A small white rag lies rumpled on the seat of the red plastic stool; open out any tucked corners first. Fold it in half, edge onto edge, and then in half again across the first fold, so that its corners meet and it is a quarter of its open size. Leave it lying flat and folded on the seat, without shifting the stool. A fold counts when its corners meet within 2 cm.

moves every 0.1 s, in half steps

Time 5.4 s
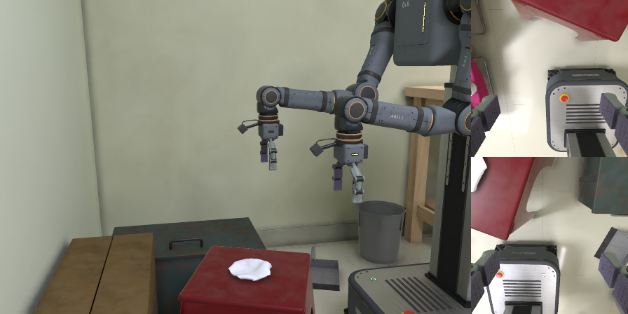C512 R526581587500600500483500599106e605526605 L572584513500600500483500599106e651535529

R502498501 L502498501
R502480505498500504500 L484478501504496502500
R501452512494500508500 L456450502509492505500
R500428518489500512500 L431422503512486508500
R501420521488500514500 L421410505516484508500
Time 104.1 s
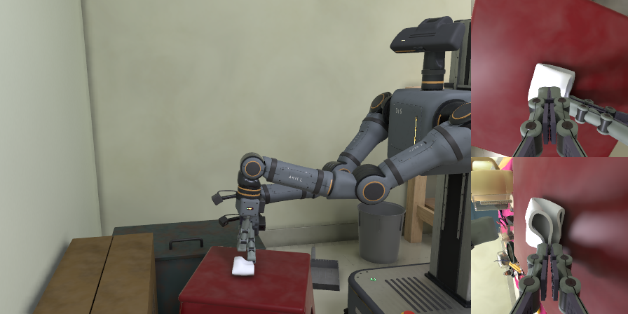C512 R510637537500555416500584555002e588594606 L503623525486599498483500599000e591580527

hold
L500498500
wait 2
R501498503500500500510
hold
R502496505
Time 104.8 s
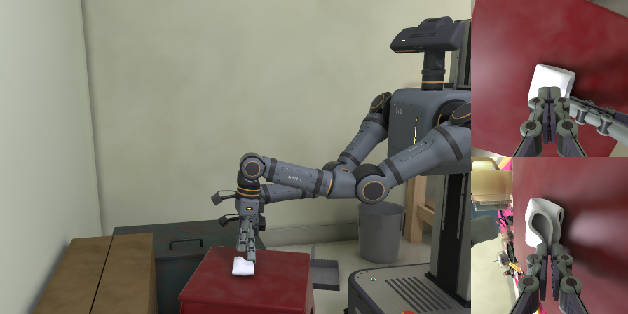C512 R510637537500555416500584555005e588594606 L503623525486599498483500599000e591579527

R503496508
R503496517 L502498501
R502494523
R502492530
R502492532500500500509
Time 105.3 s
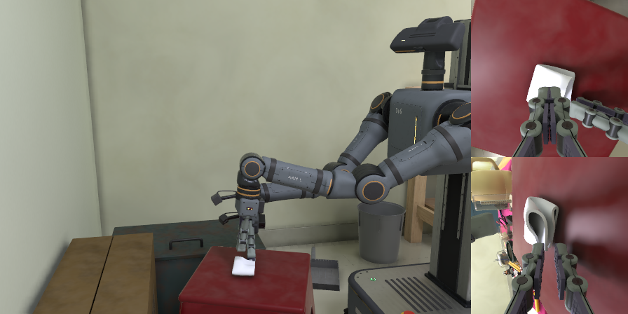C512 R510637541500555416500584555012e589596608 L503623525486599498483500599000e591579527

R501486538
R501482543500500500518
R503476547
R501478546
R502484532
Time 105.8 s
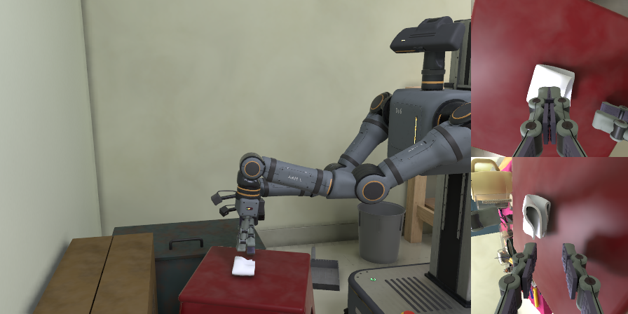C512 R510633550499555416500584555030e590598614 L503623525486599498483500599000e591579527

hold
R503496504
hold
hold
R503504481500500500491 L505500496505494498513
R504512462500500500483 L507504490511486496525
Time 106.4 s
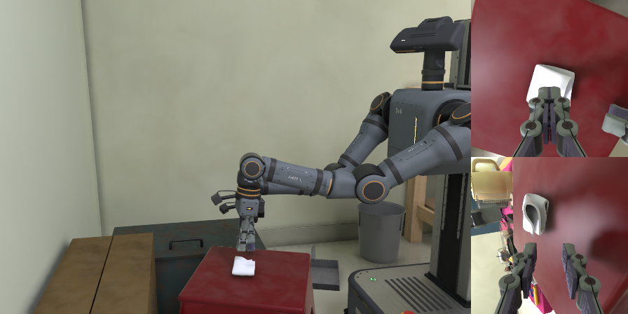C512 R510633552499555416500584555030e590598615 L503623525487599498482499598000e591579526

R503518445 L509506487516480495500
R505518446 L509508487518478496533
R503512454 L509506487516478495500
R504506466 L509504487517480493521
R503502472 L509504487517480493500
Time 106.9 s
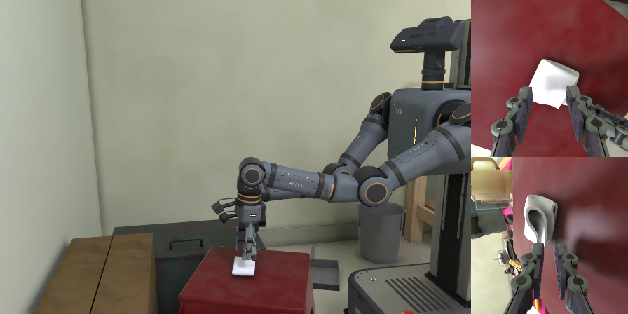C512 R510636541500554416500584554013e589596608 L504625523490599508467489594044e591580521

R501502476500500500496 L509504487517482493500
R500500482 L506502492512486495500
R501498489499500502494
hold
R503498499500502500495 L503498499
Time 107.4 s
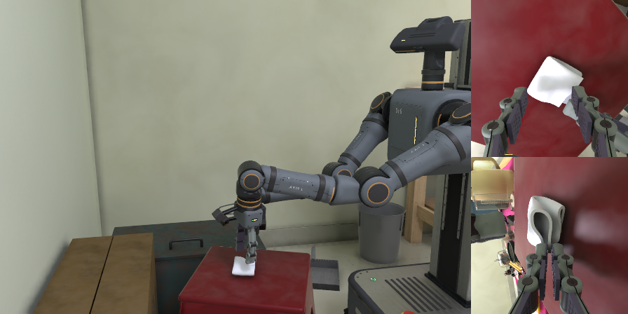C512 R510637538500554416500584554004e589595606 L505625521493599516458483589052e590579518

R501498498 L503498499
R502496496500500500500
hold
hold
R502498501
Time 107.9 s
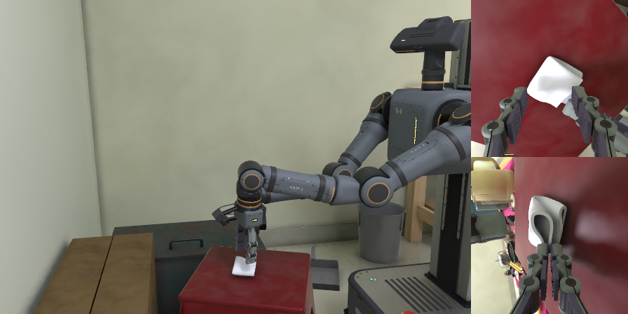C512 R510637537499554416500584554002e589595606 L505626521493599515458483589052e590579518

hold
hold
hold
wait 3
L502510501
L502524501
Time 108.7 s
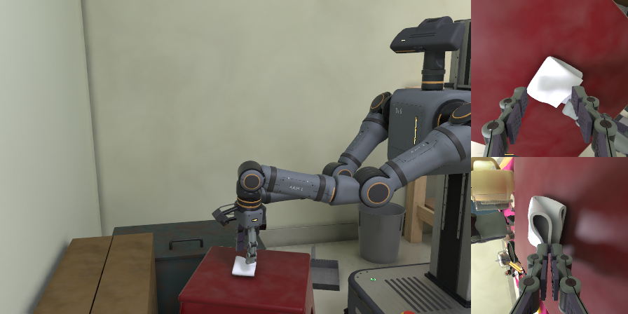C512 R510637537499554416500584554002e589595606 L505626521493599515458483589052e590579518

L503534499
L503534499
L503532499
L502532501
L502522501
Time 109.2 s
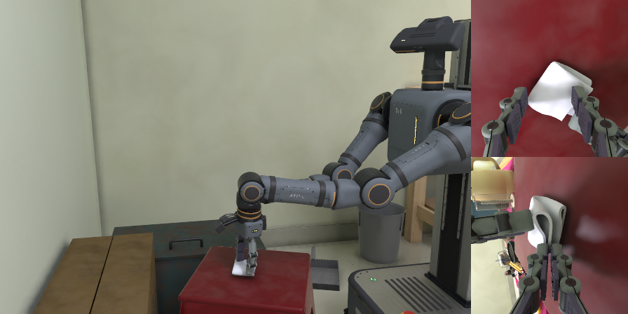C512 R510637537499554416500584554002e589595606 L505634521493599516458483589052e591580517

hold
hold
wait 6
R503498499
R505498498 L502498501500500500497
R509498496 L502498501500500500496
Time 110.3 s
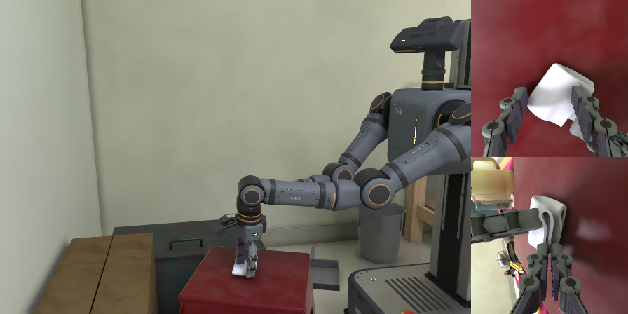C512 R511637537499554416500584554002e589595606 L505635521493599515458483589052e591580517

R509496496 L500498500500500500508
R509496496
R508498497 L500498500
R508498497
R508498497 L501498503499500502497
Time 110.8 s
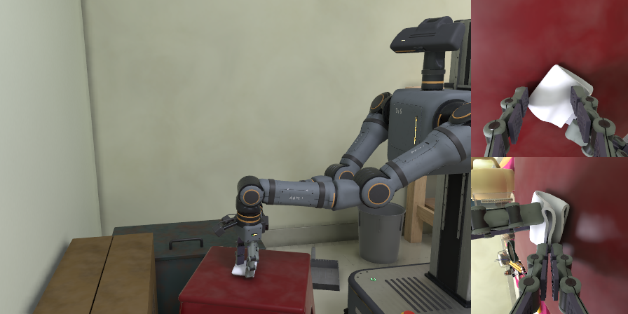C512 R512637536499554416500584554002e591596606 L505636521493599516458483589050e590579517

R509496496
R509498496
R509496496 L500498500500500500500
R508498497
hold
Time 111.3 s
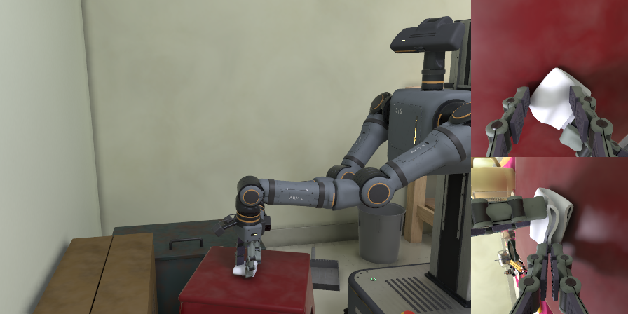C512 R514636535499554416500584554002e592597605 L505636521493599515458483589047e590579518

hold
hold
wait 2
R505498498500508500500
R508498497500516500500 L502498501
R511498496500522500500
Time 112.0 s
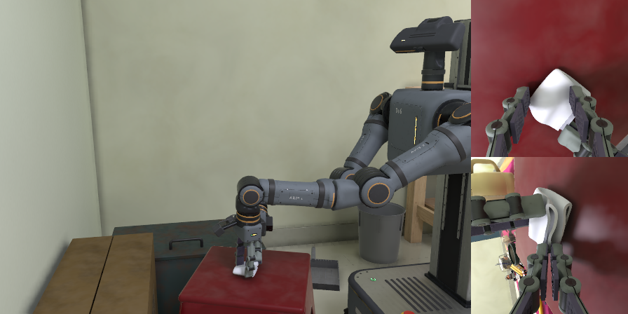C512 R515637535495555416503584554002e595599604 L505636521493599515458483589047e590579517

R508496497500522500500 L502498501
R506498496500516500500 L502500501
hold
R503498499
hold
hold
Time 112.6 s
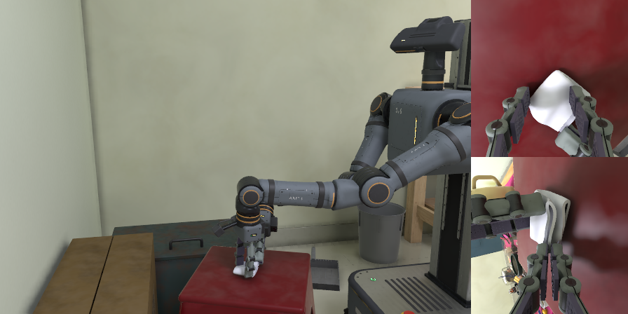C512 R516637534487555417508584554002e601602603 L504636521493599515458483589047e590579517

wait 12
L502500501
L502502501
L502504501
L503502499500500500505
L502488496
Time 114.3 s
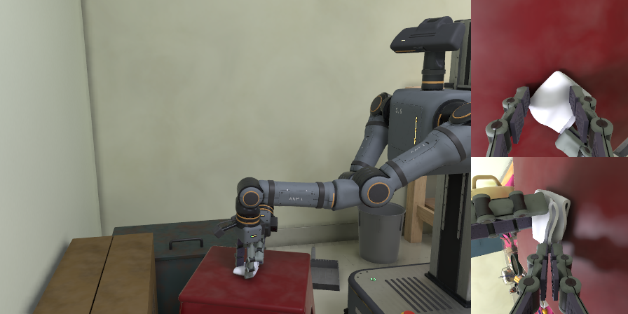C512 R516637534487555417508584554002e601602603 L505637521493599515458483589047e590579517

L502472496500500500507
L504456497
R502498501500500500510 L505450498498502499500
R501498503500500500506 L504448505494508499500
R502498505500500500509 L504452509490516497500
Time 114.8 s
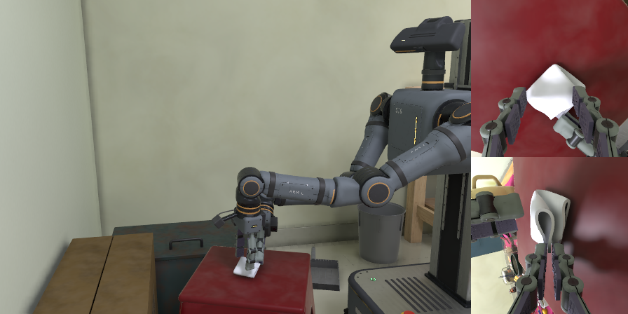C512 R516637534487555417508584554009e601602603 L505629521493599514459484590054e590579518

R501500507 L505462516484524496500
R501500507 L506472519483530494500
R502498514500498500500 L505478521481532493500
R503494524500494500500 L506482519483530494500
R504494531500492500500 L506488514487520495500
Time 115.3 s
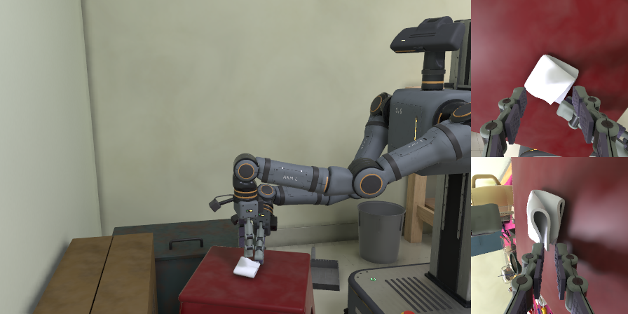C512 R516637537488555417507584554012e601603605 L506623524499600503479497598054e587574523

R503492533500490500513
R497490537500490500500 L502496501
R491486540500490500520
R487484543500492500500
R485482542500490500519
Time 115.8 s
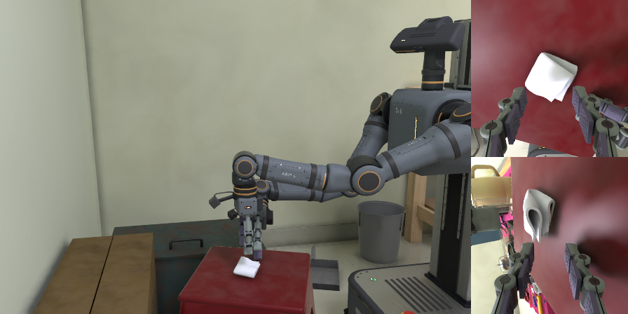C512 R515635545494555416504584554038e597602610 L506622525500600500483500599054e587573524

R483482543500490500500
R485484539498490499500
R490488529
R497494514500498500500
hold
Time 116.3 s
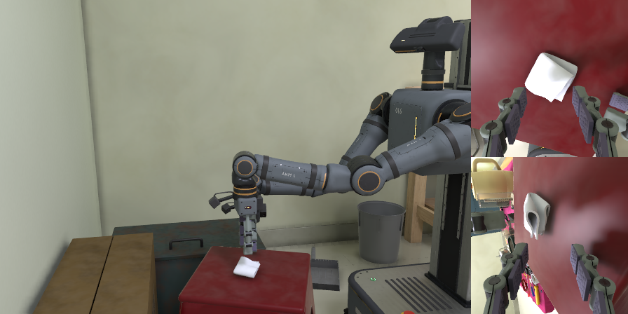C512 R512632553499554416501584554050e592600615 L506622525500600500483500599054e587573524

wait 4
R501498498
hold
hold
R500498500
hold
hold
L512512499500500500480
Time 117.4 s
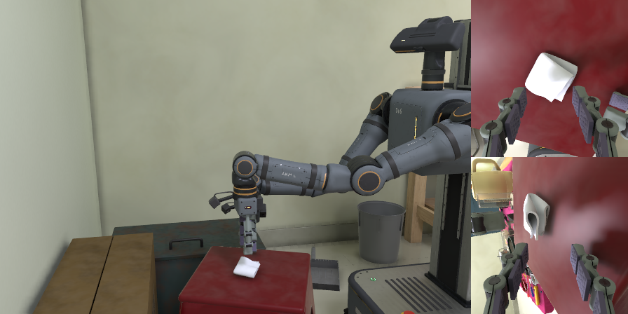C512 R511632553499554416501584554050e592600615 L506622525500600500483500599054e587573524

L520524497500500500460
L527536496
L526538493500500500460
L522538496500500500462
L515538497
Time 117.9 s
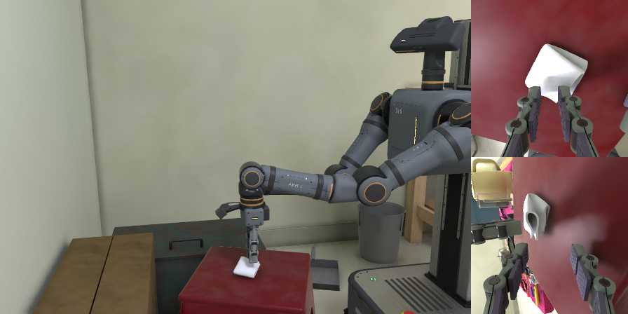C512 R511632553499554416501584554050e592600615 L510630524500600500483500599013e591580525

L510536498
L504530500
L501520503
L495508504
L494500508
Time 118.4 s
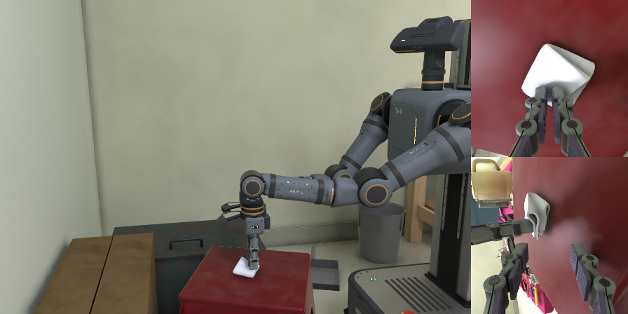C512 R511632553499554416501584554050e592600615 L510635524500600500483500599005e592581525

L494498508
L492496507
L492496507
L492498507
L494498508
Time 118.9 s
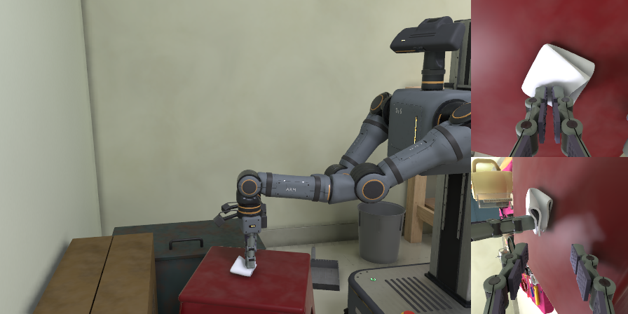C512 R511632553499554416501584554050e592600615 L508635526500600500483500599005e590578525

hold
hold
hold
R500500500500498500484 L503498499500514500500
R497500501500498500469 L504498500500526500500
R496502503 L504498500500536500500
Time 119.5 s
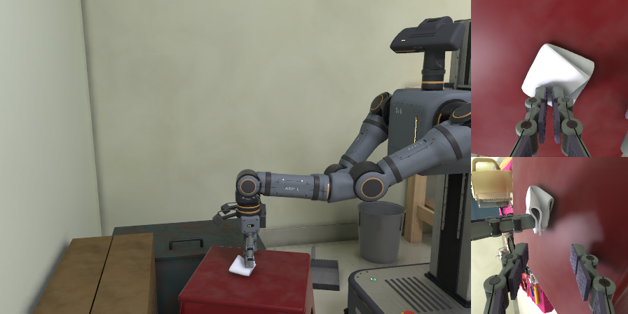C512 R511632553500554416501584554049e591599615 L508635527500600500487500599005e589577525

R495502502500498500460 L504500500500538500500
R495502502500498500469 L504498502500538500500
R495500502 L504498502500538500500
R495506502500498500500 L504498500500538500500
R496508500500496500500 L504498500500538500500
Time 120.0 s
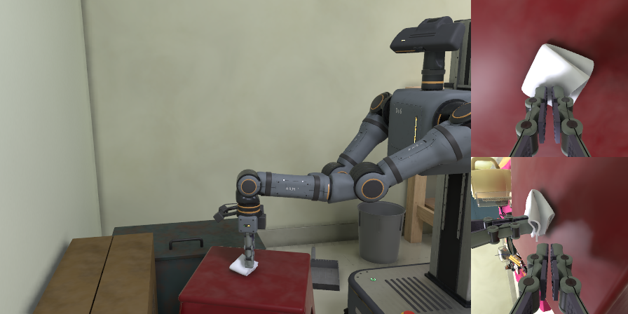C512 R510633553501554416500584554002e589598615 L508635527500600500519500598005e590578525

R494512499500494500500 L504498500500536500500
R494512499502494501500 L503498499500536500500
R492514498 L504498500500536500500
R495514497502496501500 L504498500500536500500
R496508498 L504498500500524500500
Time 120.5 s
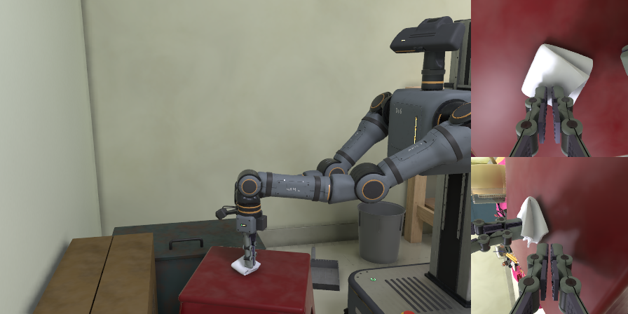C512 R508637553504555416498584554002e585594615 L509635527500600500546500589005e590578525

L502498501500512500500
hold
R502498501499500502500
hold
hold
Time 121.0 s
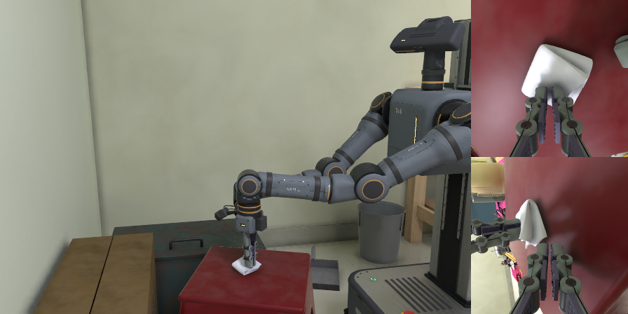C512 R508638553505554416497584554002e584593615 L509635527500600500550500586005e590578525

R498500490
R494502481
R490504475
R492504476
R496502478
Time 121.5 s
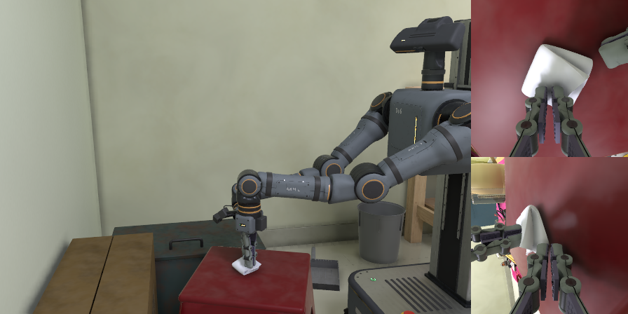C512 R506639549505554416497584554002e581590613 L509635527500600500550500586005e590578525

R501500480
R504498484
R505498485
R505496485
R505496485
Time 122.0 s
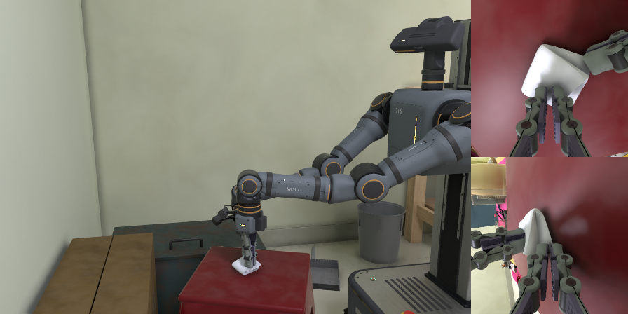C512 R506639545505554416497584554002e581588610 L509635527500600500550500586005e590578525

R505496485
R505498487
R505498491
hold
hold
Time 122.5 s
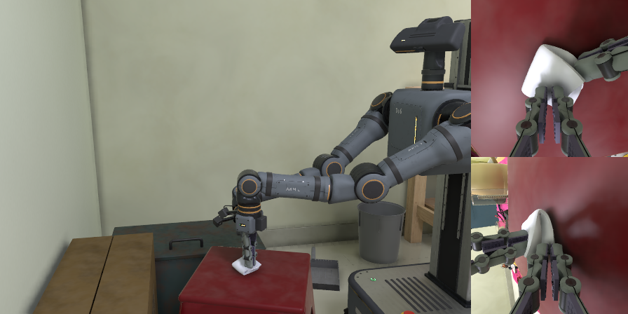C512 R507639542505554416497584554002e581588609 L509635527500600500550500586005e590578525

hold
hold
hold
R504496502
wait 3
R499494524 L503498499500496500500
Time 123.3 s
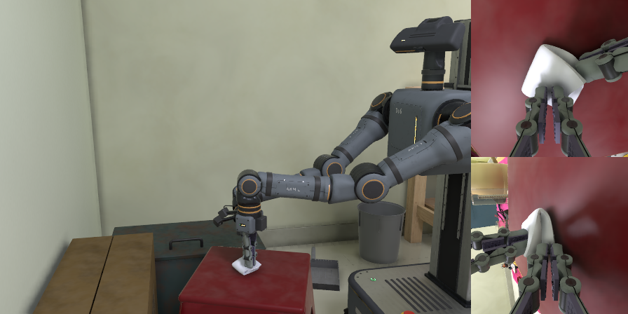C512 R507639543505554416497584554002e581589609 L509635527500600500550500586005e590578525

R498488548 L503498499500490500500
R499480564 L504498500500478500500
R504474563 L505498503500468500500
R508472560 L508498502500460500500
R509470558 L510498503499458502500
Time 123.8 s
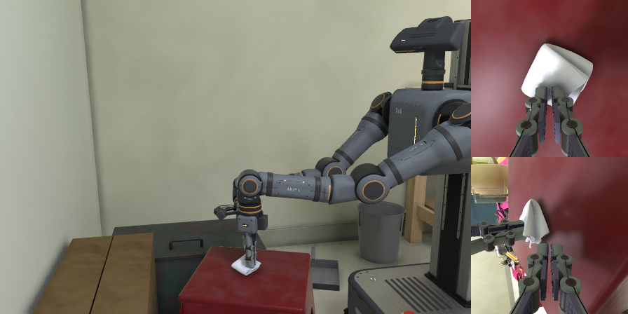C512 R507634556504555416497584554002e584593616 L509635527500600500531500595005e591579526

R509470558 L510498503499456502500
R508472556 L509500505500456500500
R507480539 L507498504500456500500
L508500502500456500500
L508500502500456500500
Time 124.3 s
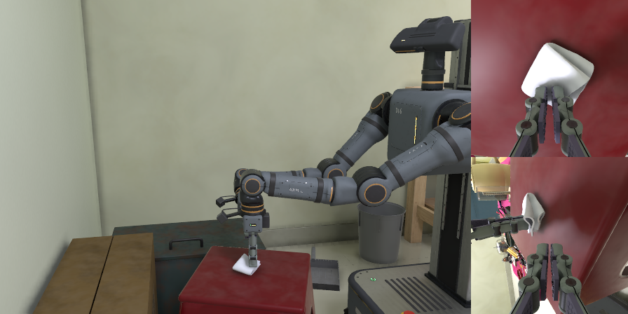C512 R508630565505554416497584554002e586596622 L511635528500600500497500600005e592581527

L508500502500458500500
L508498502500458500500
L510498503500458500500
L510498503500456500500
L510498503500456500500
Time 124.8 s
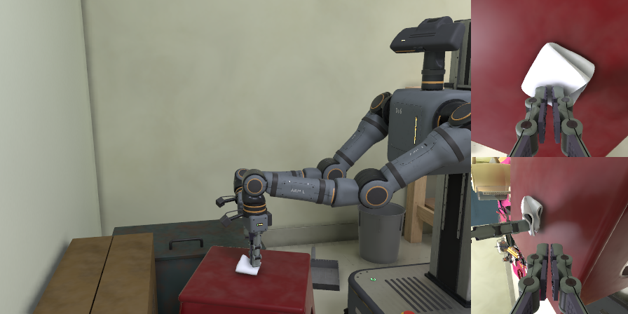C512 R508630565505554416497584554002e586596622 L512636529500600500465501594005e594583527

L508498502500456500500
L508494502502460501504
L505474503502474501500
L502452501500492500515
L497446505500514500500
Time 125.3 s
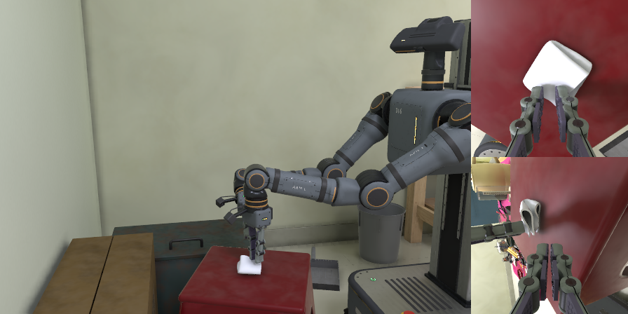C512 R508630565505554416497584554002e586596622 L513631529500600500446500584019e594584528

L493454510501530498519
L491468513501540498500
L490476515501544498520
L490478515502544501500
L491480513502542501500
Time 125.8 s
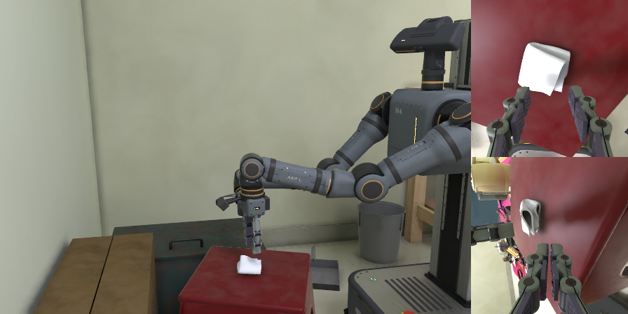C512 R508630565505554416497584554002e586596622 L511624532501600501474499597045e591579529

L494486508502528501500
hold
hold
L501496498500500500500
hold
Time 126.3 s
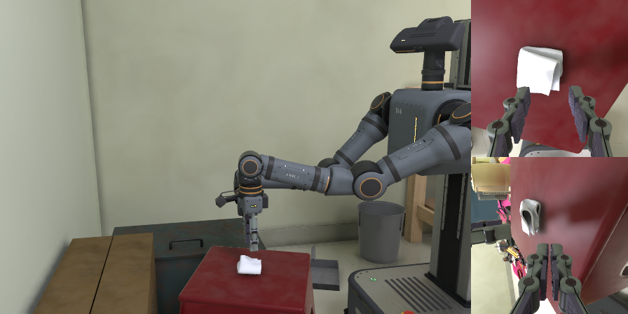C512 R508630565505554416497584554002e586596622 L510623533501600501483499599045e590578529

hold
L504520506491500495491
L504540511483500489500
L504552513483500489500
L504544506489500495500
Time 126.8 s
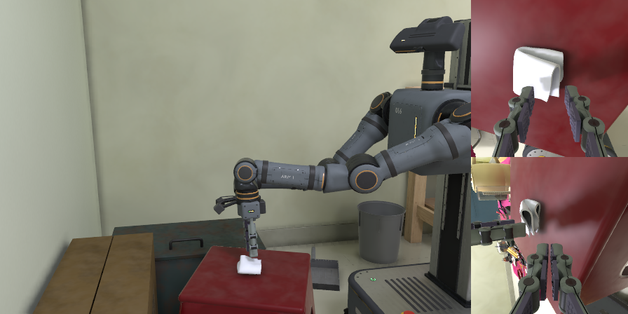C512 R508630565505554416497584554002e586596622 L510630534507600493483508598036e588573530

L504538502
L504534500
L502522501
hold
hold
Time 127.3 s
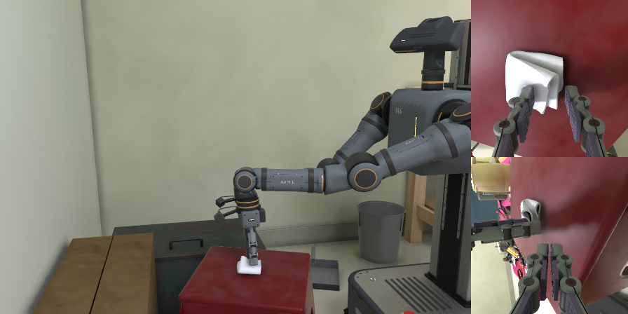C512 R508630565505554416497584554002e586596622 L510636535507599492483509598036e587572530

L503498499500500500491
hold
L504498497
hold
L504498497500500500497
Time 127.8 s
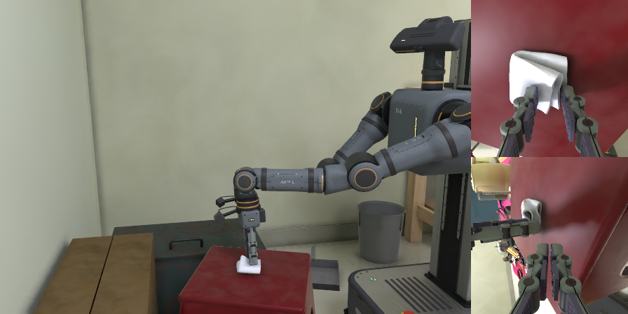C512 R508630565505554416497584554002e586596622 L510636534507599492483509598026e587572530

L503500499500500500490
hold
hold
L504498497
hold
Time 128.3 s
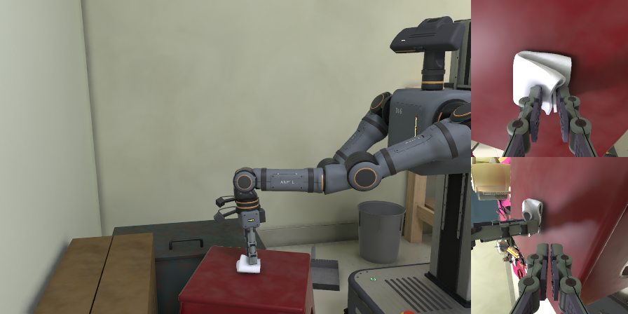C512 R508630565505554416497584554002e586596622 L510636534507599492483509598018e587571530

hold
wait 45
L504498500500500500491
hold
hold
L503500499
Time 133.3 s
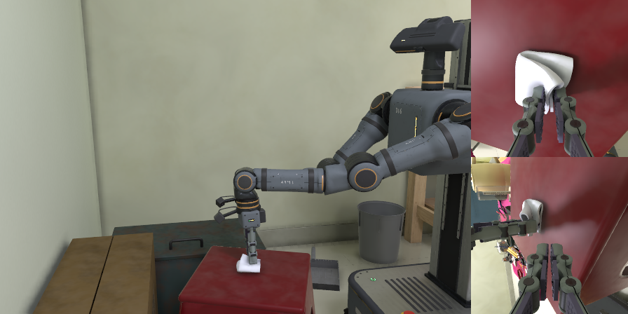C512 R508630565505554416497584554002e586596622 L510636534507599492483509598008e587572530

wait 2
L503498499
hold
L504498497
L504500497500500500495
hold
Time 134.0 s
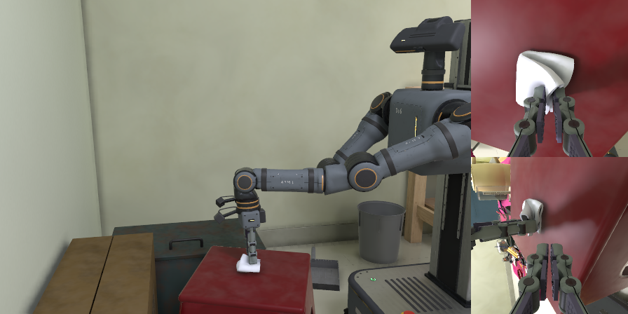C512 R508630565505554416497584554002e586596622 L510636534507599492483509598008e587572530

hold
hold
hold
hold
hold
hold
